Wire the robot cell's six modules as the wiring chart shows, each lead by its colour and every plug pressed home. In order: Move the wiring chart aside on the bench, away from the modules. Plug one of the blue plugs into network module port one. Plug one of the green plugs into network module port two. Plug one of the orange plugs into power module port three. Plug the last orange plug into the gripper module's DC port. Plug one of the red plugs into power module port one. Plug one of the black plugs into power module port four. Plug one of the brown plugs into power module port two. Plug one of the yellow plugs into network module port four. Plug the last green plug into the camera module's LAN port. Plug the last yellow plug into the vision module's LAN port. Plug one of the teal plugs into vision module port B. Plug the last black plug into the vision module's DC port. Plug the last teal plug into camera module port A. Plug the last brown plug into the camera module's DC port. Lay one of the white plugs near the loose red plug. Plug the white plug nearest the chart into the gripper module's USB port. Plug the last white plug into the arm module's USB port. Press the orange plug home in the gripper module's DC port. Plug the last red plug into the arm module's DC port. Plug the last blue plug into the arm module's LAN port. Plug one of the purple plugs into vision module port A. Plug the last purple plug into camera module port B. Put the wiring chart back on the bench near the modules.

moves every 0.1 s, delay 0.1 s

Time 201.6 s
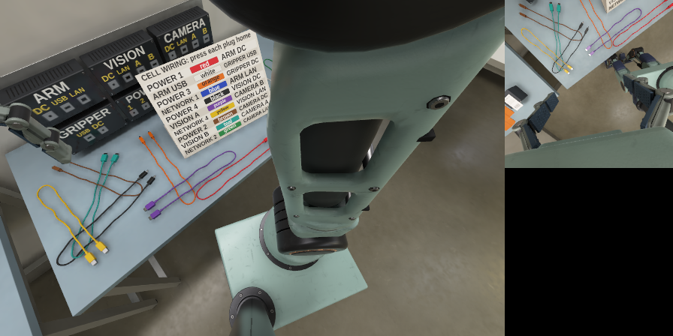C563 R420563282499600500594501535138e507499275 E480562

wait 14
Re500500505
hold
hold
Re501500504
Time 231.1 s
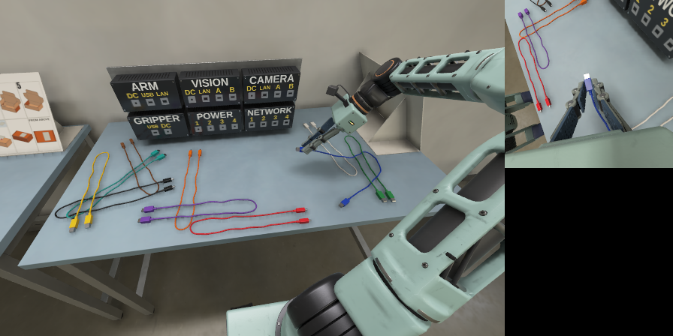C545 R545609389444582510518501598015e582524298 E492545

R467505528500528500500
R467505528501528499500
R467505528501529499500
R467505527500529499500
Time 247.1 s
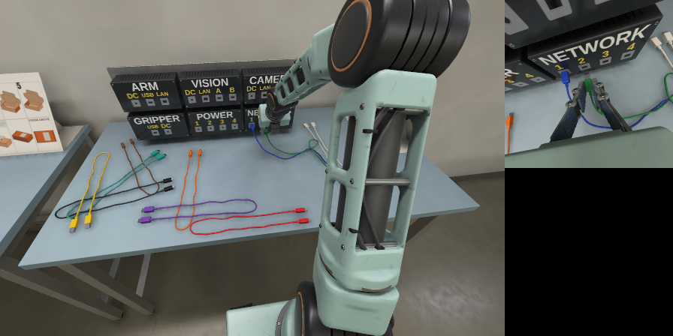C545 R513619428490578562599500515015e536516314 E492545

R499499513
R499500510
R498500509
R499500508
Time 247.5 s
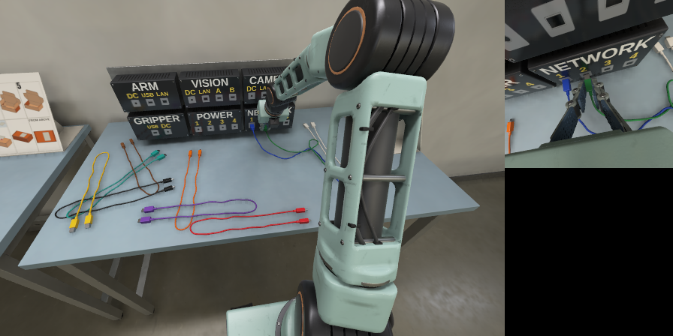C545 R513619433490579561599501515015e537518317 E492545

R500501507
hold
hold
hold
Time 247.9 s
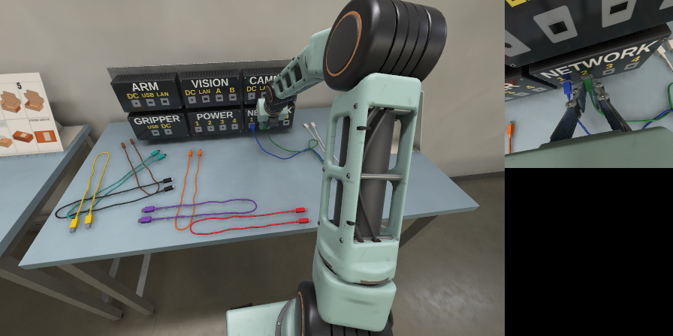C545 R512618435490579561599500515015e536519319 E492545

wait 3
R500501507
R499501510
R499501512
R499501514
hold
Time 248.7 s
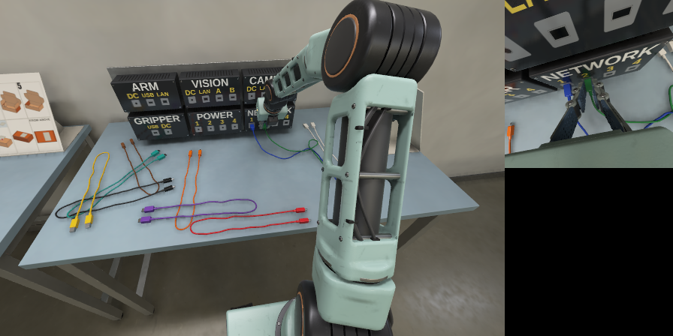C545 R512618436490579560599501515015e536520320 E492545

hold
R500501507
R501501503
hold
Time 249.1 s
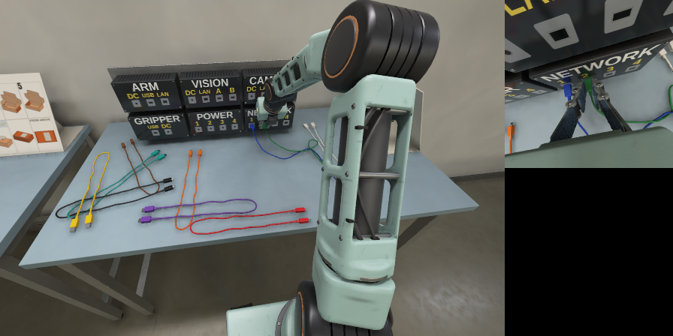C545 R512618437490579560599501515015e536520321 E492545

R501501503
hold
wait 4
R501501502501500500510
R501500501501500500512
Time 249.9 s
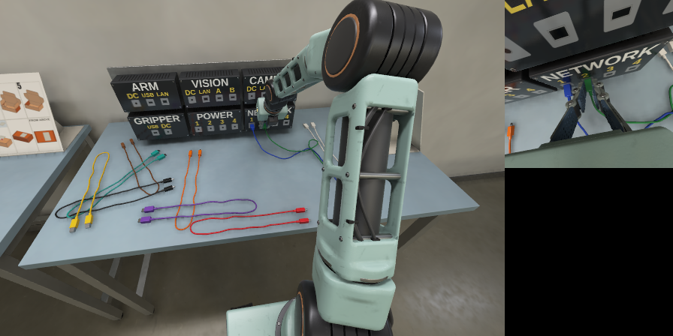C545 R512618436490579561599501515015e536520320 E492545

R502493495
R499484486
R488476477499500499500
R473474470
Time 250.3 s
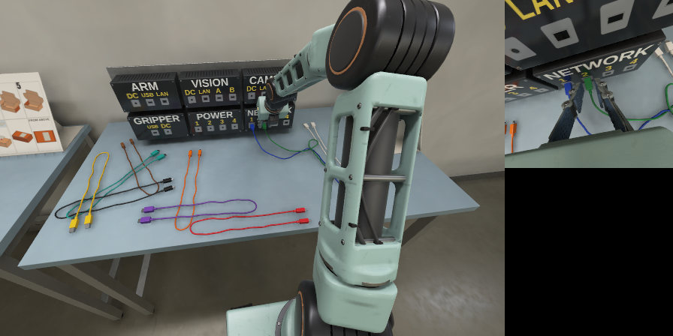C545 R512615433490578561599501515027e537517316 E492545

R456481469e479486475
R445492473498501500500
R440502476498501500497
R439504475498500499500
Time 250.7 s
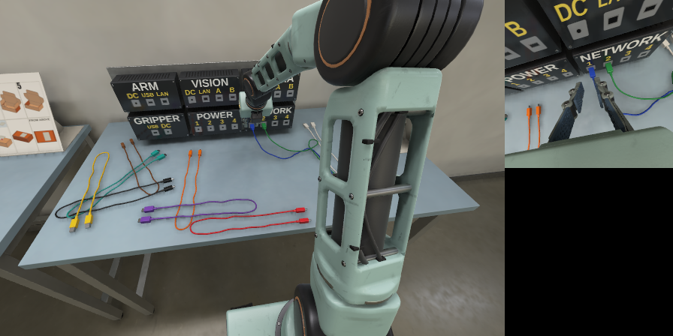C545 R495607421491579560599500515027e528511306 E492545

R440505474498500499500
R439506475
R442507476499500500500
R444506477498500500500
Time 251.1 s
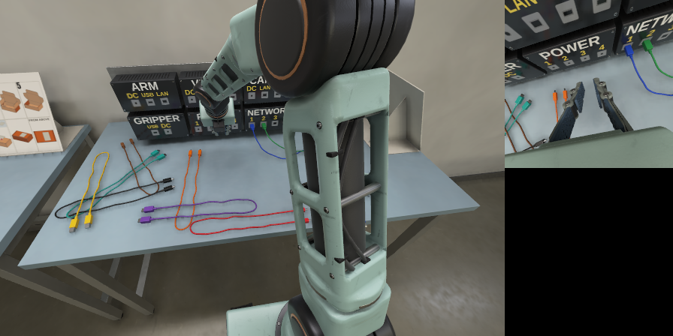C545 R468609409492581558599500514024e515511302 E492545

R456504482
R470503488
R485502494
hold
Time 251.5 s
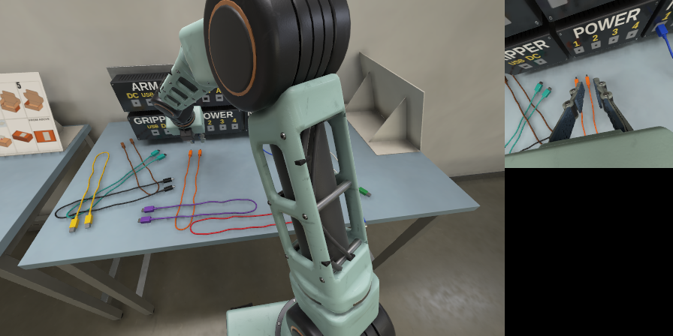C545 R449611401492582557599500514024e505514302 E492545

hold
hold
hold
hold
hold
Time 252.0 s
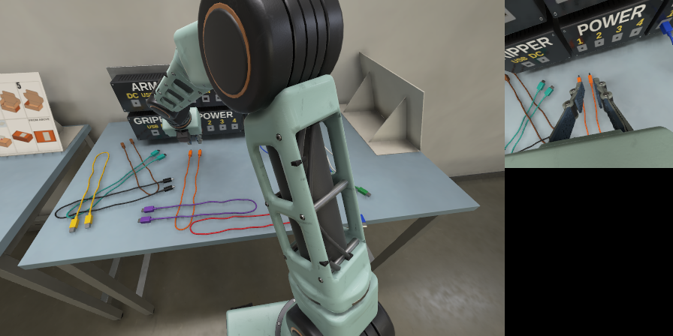C545 R448612400492582557599500514024e505514302 E492545

R499513508500502500500
R498527516500503500500
R496536521500503500500e484520525
R497535521500503500500e484522524
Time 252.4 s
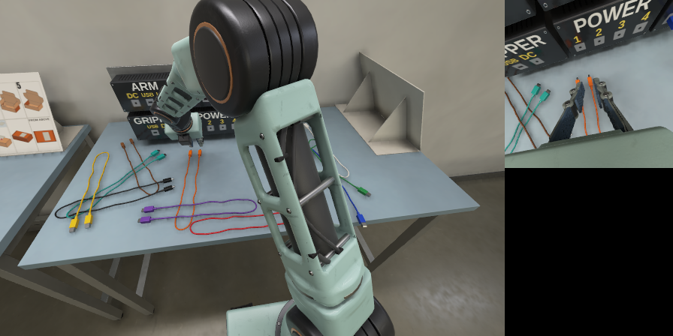C545 R447620405493582557599500512024e502517306 E492545

R499530515500502500500e485518517
R498525507e488512509
R500519502e491508505
R500515500e493506503
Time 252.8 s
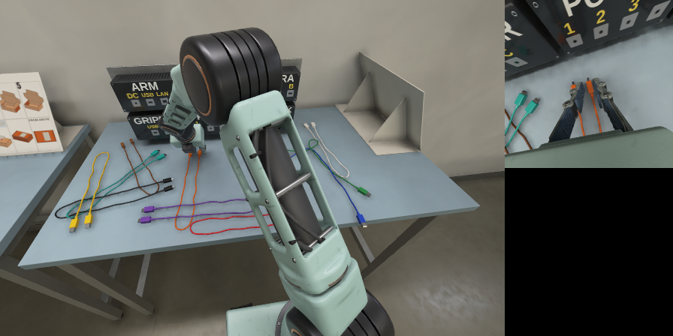C545 R446632410495582557600500509024e495525314 E492545

R500509499e496503501
Re498502501
hold
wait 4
R500505498
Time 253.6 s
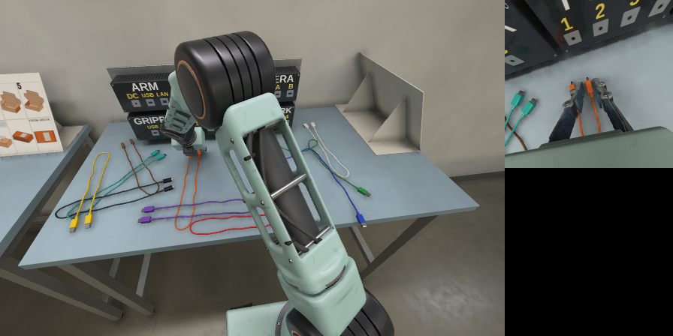C545 R446634411495581558600500509024e493526314 E492545

R500503496
hold
R500503497499500500476
hold
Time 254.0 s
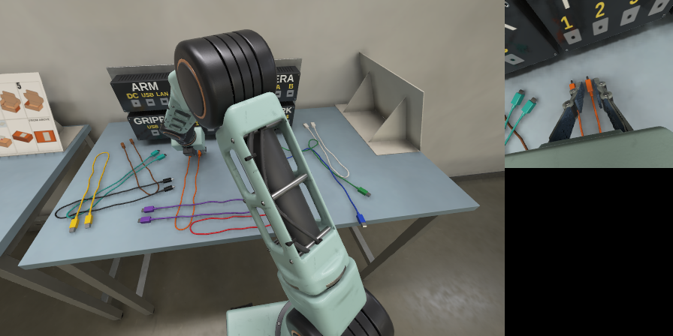C545 R446633410494582558600500509024e494526314 E492545

hold
hold
hold
hold
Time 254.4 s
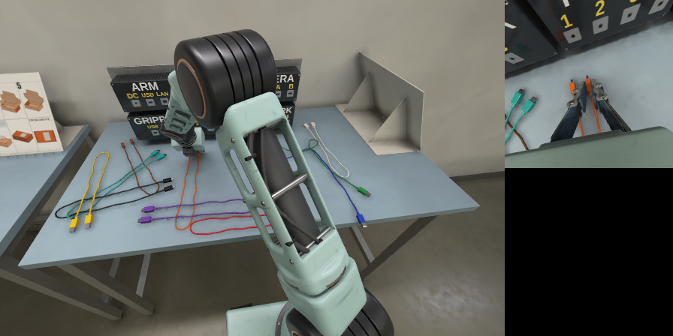C545 R446634409494582557600501509011e494526314 E492545

hold
hold
R501488498
R502473497
R511459500
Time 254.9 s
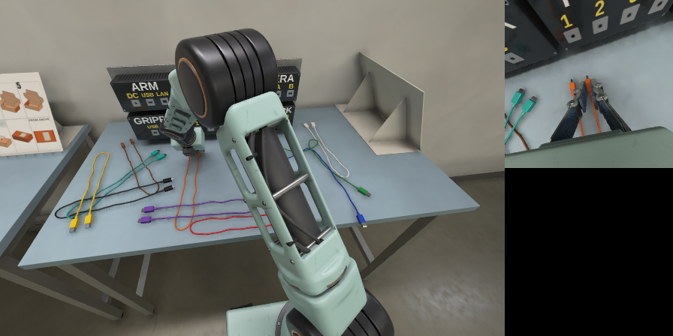C545 R446632409495582557600500509011e495525313 E492545

R522454506499499500500
R534458514498497500500
R541469521498497500500
R543492523499497500500
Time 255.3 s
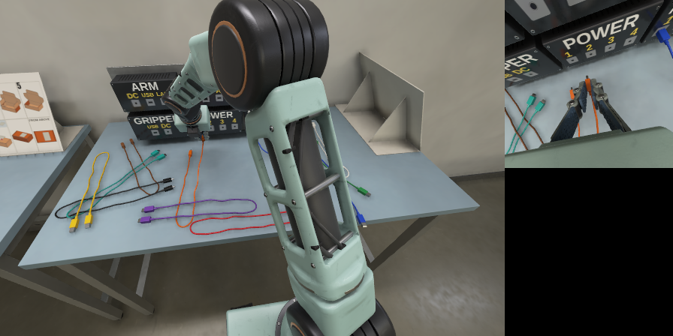C545 R455613412494582556599500511011e507517310 E492545

R539512522499497500500
R523522517
R508522511
R500513505501500499500
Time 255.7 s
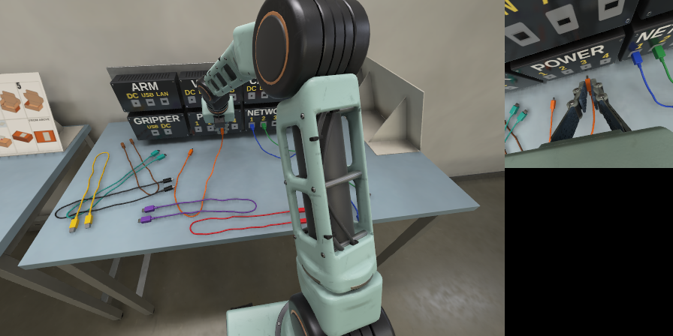C545 R470615421491584554599501515011e515518315 E492545

hold
hold
R500500500
hold
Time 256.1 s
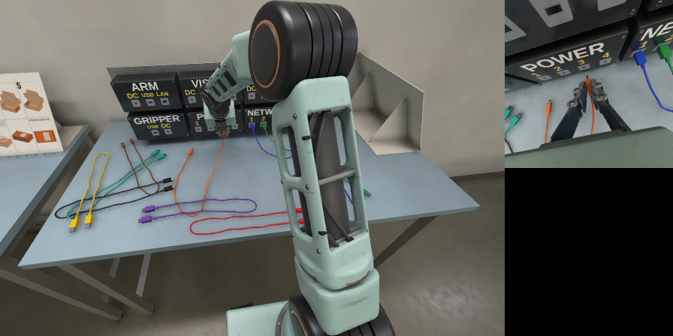C545 R471619422492583555599500515011e514520316 E492545

hold
hold
R499499507
R497498513501501501500
R497499513
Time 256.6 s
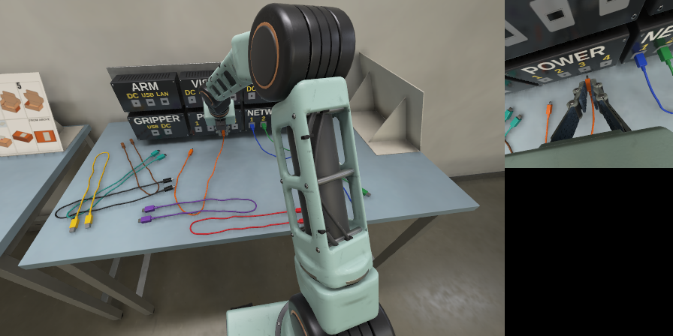C545 R470618424492583555599500515011e514520317 E492545

R499499510
R499500508
R499501509
hold
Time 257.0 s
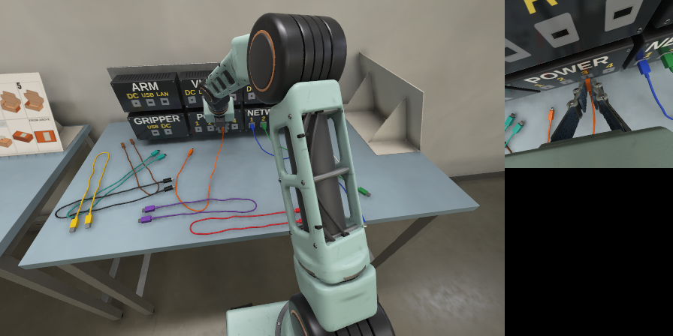C545 R469618428492583555599500514011e513523320 E492545

R500501506
R500501505
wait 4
R499501511
R499501515
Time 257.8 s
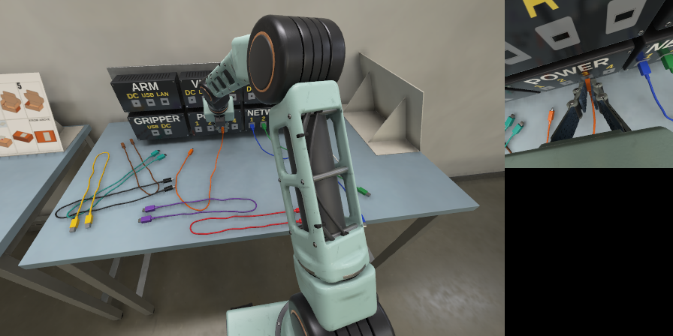C545 R469618429492583555599500514011e513523321 E492545

R499501514
R499501511
R500501507
R500501504
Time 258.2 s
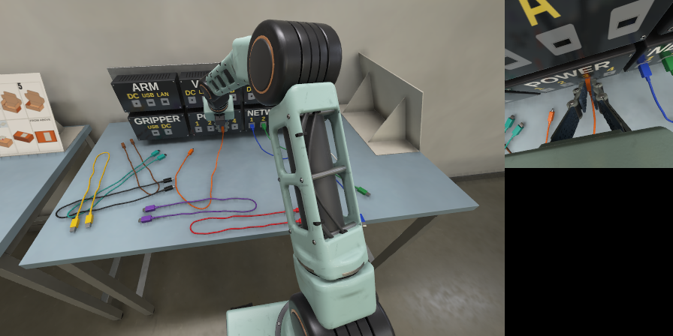C545 R469618430492584554599500514011e513524323 E492545

R500501503
R500500504501500500500
hold
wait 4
R500500503501500500510
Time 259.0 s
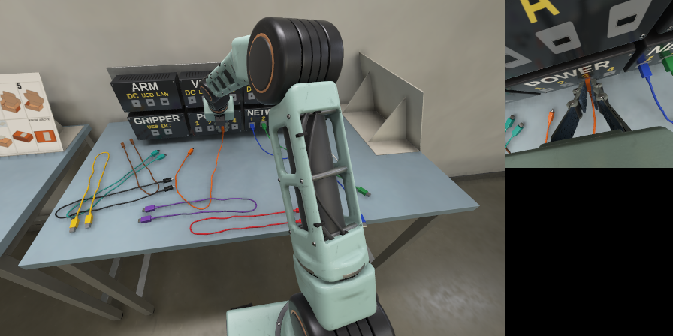C545 R469618430492583555599500514011e513524322 E492545

R500499501501500500512
R501491496
R500483486
R490477474
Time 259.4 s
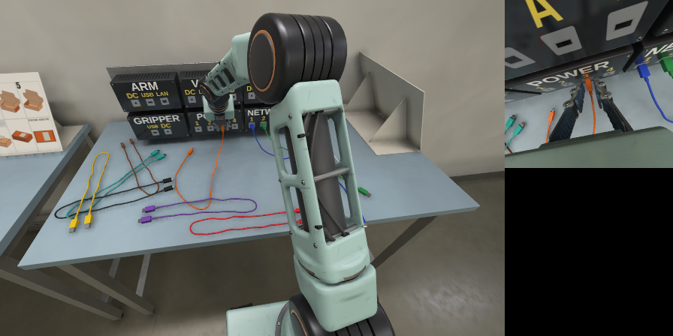C545 R470616428492583556599500514023e514523320 E492545

R476480466
R462491464e488490480
R454501464e482496485
R451506465500500499500e478500487
